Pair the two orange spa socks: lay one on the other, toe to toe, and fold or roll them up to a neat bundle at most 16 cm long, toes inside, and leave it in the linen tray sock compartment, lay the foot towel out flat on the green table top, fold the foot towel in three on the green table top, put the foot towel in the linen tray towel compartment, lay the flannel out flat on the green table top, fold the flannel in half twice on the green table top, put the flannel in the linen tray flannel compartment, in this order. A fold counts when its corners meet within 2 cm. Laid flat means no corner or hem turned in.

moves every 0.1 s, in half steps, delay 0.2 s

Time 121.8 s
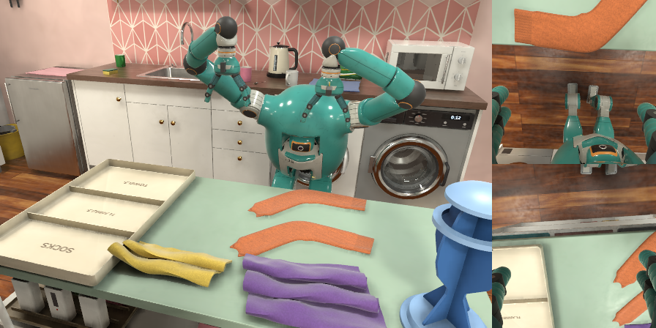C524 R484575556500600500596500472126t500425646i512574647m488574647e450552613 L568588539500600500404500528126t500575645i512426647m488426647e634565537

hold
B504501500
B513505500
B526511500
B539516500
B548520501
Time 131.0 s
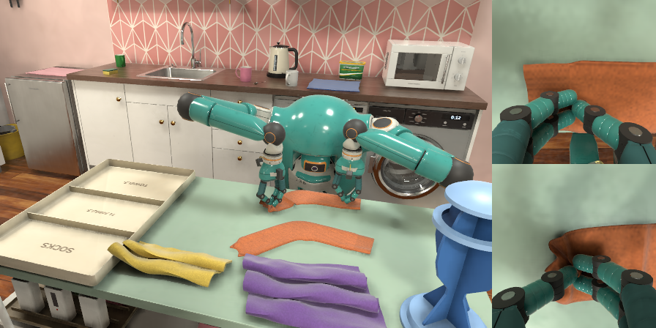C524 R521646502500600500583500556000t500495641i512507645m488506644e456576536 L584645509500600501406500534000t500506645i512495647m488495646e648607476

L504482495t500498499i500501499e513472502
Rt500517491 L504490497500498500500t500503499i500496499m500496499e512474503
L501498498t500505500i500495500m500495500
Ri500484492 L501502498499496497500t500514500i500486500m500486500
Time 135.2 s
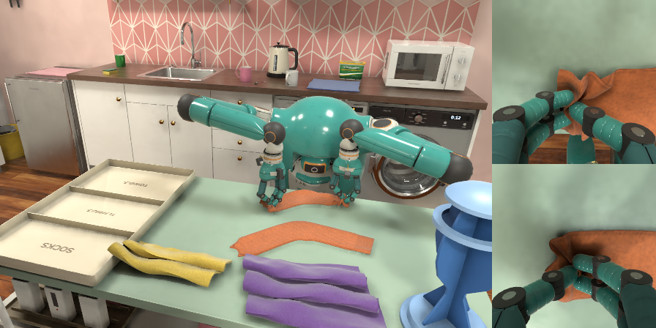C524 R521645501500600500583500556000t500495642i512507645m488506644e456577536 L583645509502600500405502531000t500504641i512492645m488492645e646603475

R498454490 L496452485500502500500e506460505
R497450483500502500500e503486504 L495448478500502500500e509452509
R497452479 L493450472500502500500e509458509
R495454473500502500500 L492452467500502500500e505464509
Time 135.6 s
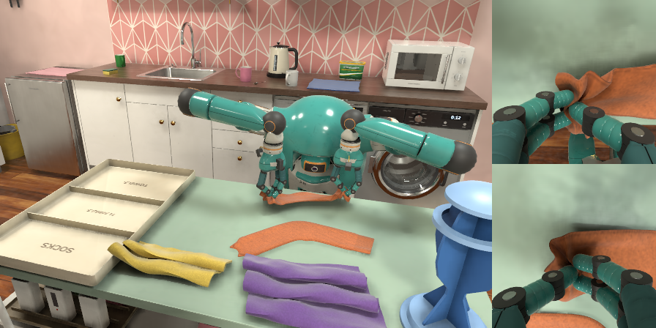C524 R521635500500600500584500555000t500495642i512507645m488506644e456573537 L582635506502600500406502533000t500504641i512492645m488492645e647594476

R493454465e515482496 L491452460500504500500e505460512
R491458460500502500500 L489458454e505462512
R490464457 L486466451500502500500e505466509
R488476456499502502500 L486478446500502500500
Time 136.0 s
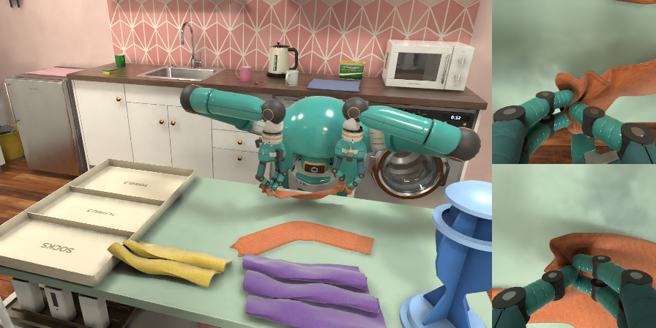C524 R520625493500600500584499554000t500495642i512507645m488506644e458570537 L580625498502600500406502535000t500504641i512492645m488492645e649586479

R489486454499502502500 L488486447e495490502
R488492452500502500500 L487494449500502500500e496484505
R488492447500502500500 L486492446
R489494450 L487492449497502501500
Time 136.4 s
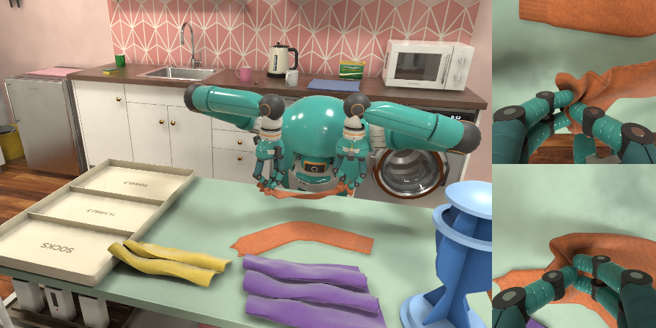C524 R518620483500600500585500553000t500495642i512507645m488505644e462568534 L578621487502600501407502536000t500504641i512492645m488492645e648581480

R491498455500502500500 L489496454
R492500463 L490498462500502500500
R493502474497502501500 L493500474500502500500
R494502484 L494500484
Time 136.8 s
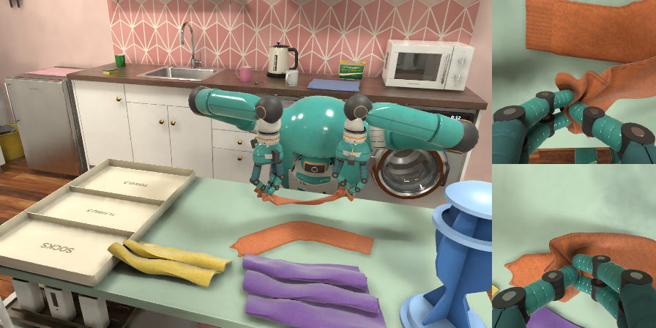C524 R515619473501600501586499551000t500495642i512507645m488505644e466570530 L575619477502600500407502537000t500504641i512492645m488492645e646580479

L497500492
hold
R500500500
hold
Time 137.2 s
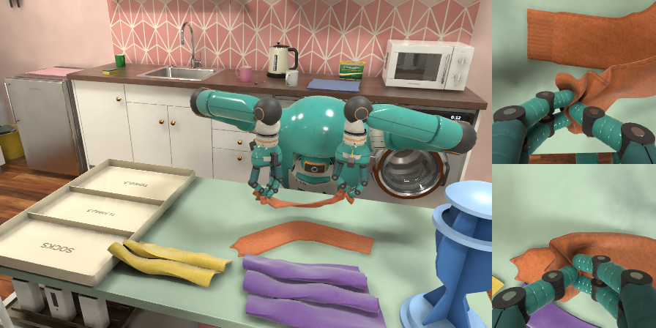C524 R514620470500600500586500551000t500495642i512507645m488505644e468570528 L574619473502600500407502538000t500504641i512492645m488492645e645581479

R499502497 L501502498
R499506493 L498506495e502496501
R499514488 L496514489
R497520483 L497522483
R495526478501500498500 L497530479500502500500
R493530472 L494532475
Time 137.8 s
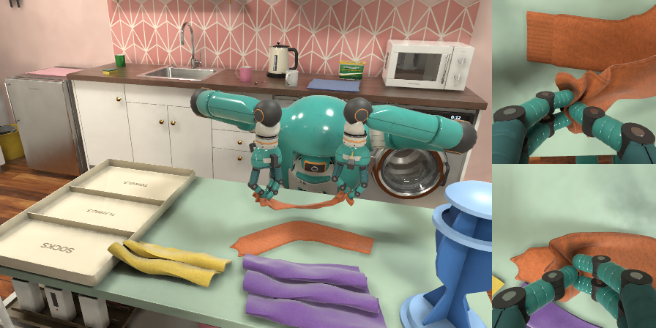C524 R514621469500600500586500551000t500495642i512507645m488505644e468571527 L574620472502600500407502538000t500504641i512492645m488492645e645580479

R493532470 L493534474
R493534470500502500500 L493534472
R494536471 L494532471
R493536472 L493534472
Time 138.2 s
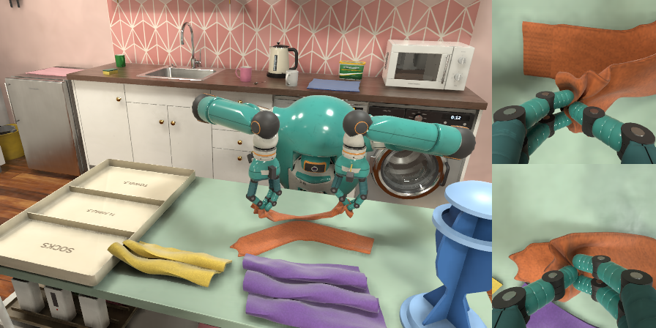C524 R513627463501600500586499551000t500495642i512507645m488505644e470575524 L573627467502600500408502538000t500504641i512492645m488492645e644584478

R494536475501500498500 L493534474
R494536475 L493536479500502500500
R495536478 L494536479
R494534481 L494534484
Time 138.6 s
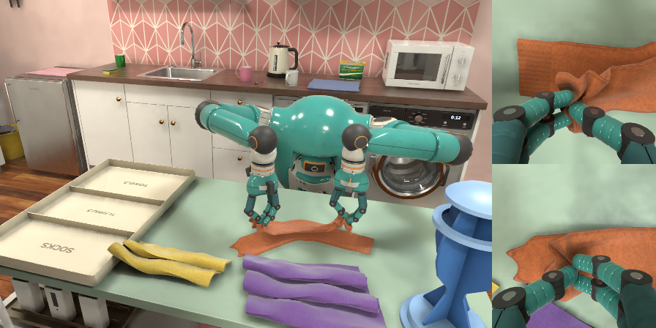C524 R512635457501600501587498550000t500495642i512507645m488505644e472579521 L571635461502600500408502538000t500504641i512492645m488492645e642588476

R495528488500502500500 L497528488
R496520494 L497522492
R498512495 L498514495
R499506497 L499506497
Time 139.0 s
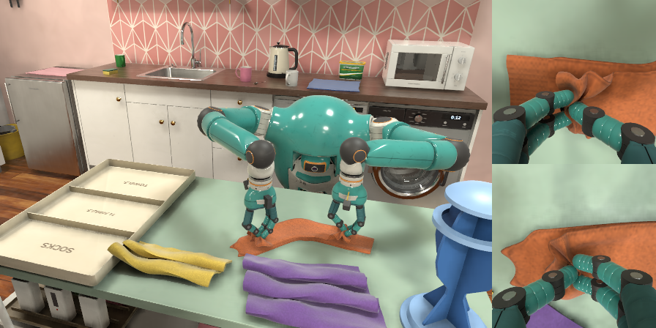C524 R511642453502600502587498549000t500495642i512507645m488505644e474584518 L570642457502600500408502539000t500504641i512492645m488492645e641592475

hold
hold
R500502500 L500502500
R498504499
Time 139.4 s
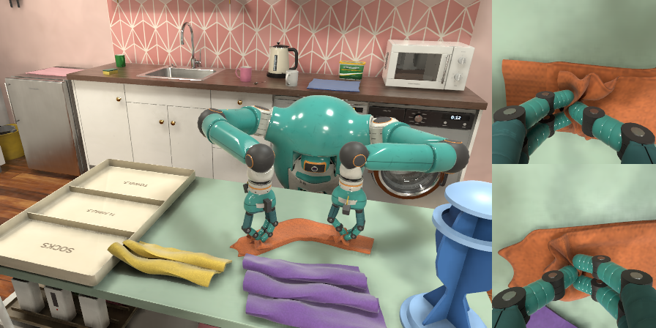C524 R510644453502600501587498549000t500495642i512507645m488505644e474584518 L570644457502600500408502539000t500504641i512492645m488492645e641593475

R495504497t500511495i500489495m500490496 L505502498t500490495i500511495m500511495
R493502496t500499500i500500499m500501500 L508502497t500503501i500501499m500500499
R494502495t500488503i500510501m500511502 L511500496t500514504i500491502m500491502
R492500494t500489504i500508502m500509502 L511500496t500513504i500493502m500492502
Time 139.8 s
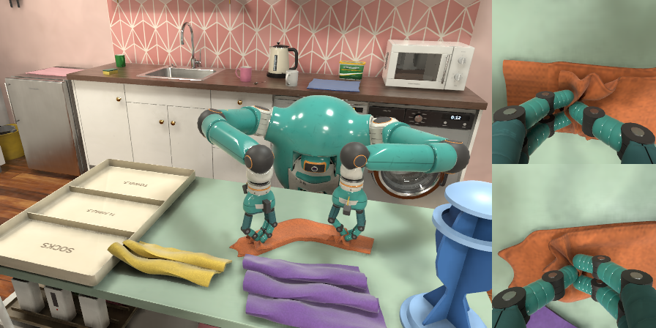C524 R510644452502600501587498549000t500495642i512507645m488506645e474585518 L571644457502600500408502539000t500504642i512492645m488492645e641593475

R491500496t500483503i500514501m500515501 L511500496t500520503i500486501m500486501
R491500496t500493501i500505500m500506500 L509502495t500512501i500495500m500495500
R491502496t500489500i500510500m500511500 L509502495t500517500i500490500m500490500
R491502496t500497500i500504500m500504500 L509502495t500506500i500495500m500496500
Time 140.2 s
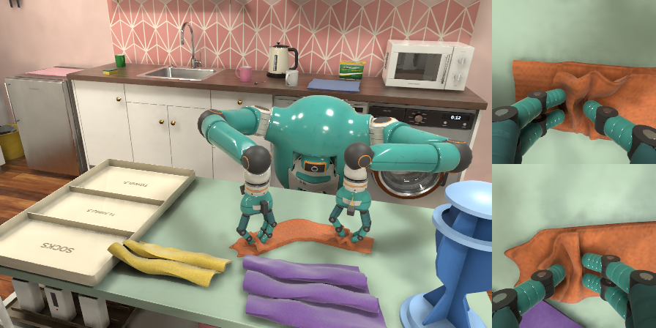C524 R508644451502600501587498549021t500480646i512518646m488518646e474585518 L573644456502600500408502539023t500522646i512482647m488481646e643593476

R491500496t500489500i500511500m500511500 L511500496t500508500i500488500m500488500
R493498496t500494500i500504500m500504500 L511500496t500501500i500493500m500494500
R493498496t500486499i500511500m500511500 L511500496t500508500i500488500m500488500
R494500495t500491500i500509500m500509500 L509500495t500506500
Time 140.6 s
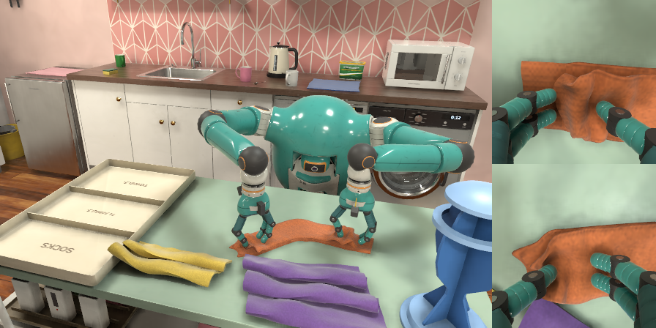C524 R506644450502600501587498549038t500472646i512526646m488527646e474586518 L575644455502600500408502539043t500532646i512472647m488472647e645593476

Rt500494500
R498500499t500499500
hold
hold
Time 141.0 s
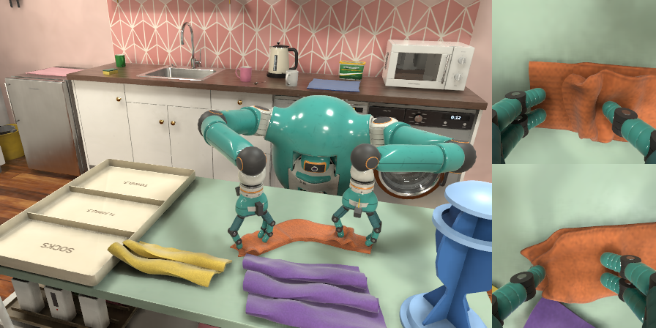C524 R505644449502600501587498549056t500462645i512535646m488536646e475586518 L577644454502600500408502539058t500538646i512463647m488463647e646593476

L500490500
L500480500t500497500i500503500m500503500
L499474502t500495500i500504500m500504500
L496474505t500497500i500503500m500503500e496482503
L489478508t500496500i500503500m500503500
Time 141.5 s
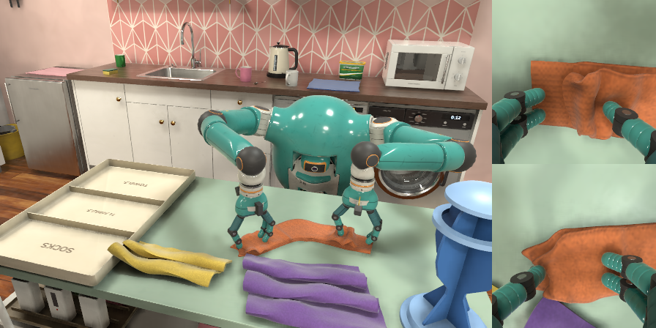C524 R505644449502600501587498549057t500462645i512536646m488536646e474586518 L577642454502600500408502539058t500538646i512463647m488463647e646592476

L483486512t500488498i500509499m500509499
L482494509t500495500i500505500m500505500
L486498506501500503500t500495500i500508500m500508500
L488502505t500497501i500504501m500504501
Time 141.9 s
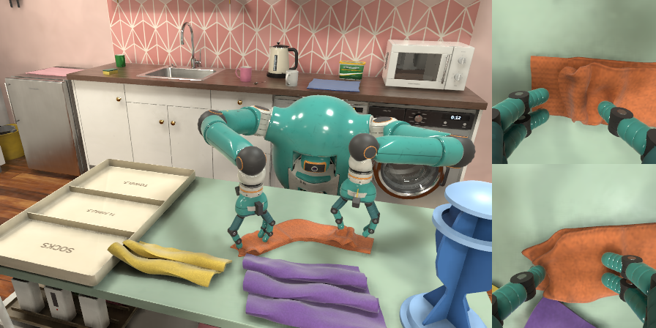C524 R505644450502600501587498549057t500462645i512536646m488536646e474586518 L575638456502600500408502539045t500531645i512468646m488468646e644590476

L488504505501500503500t500496500i500505500m500505500
L491510505t500496500i500505500m500505500
L496518503t500493498i500506498m500506498
L502524501t500498500i500502500m500502500
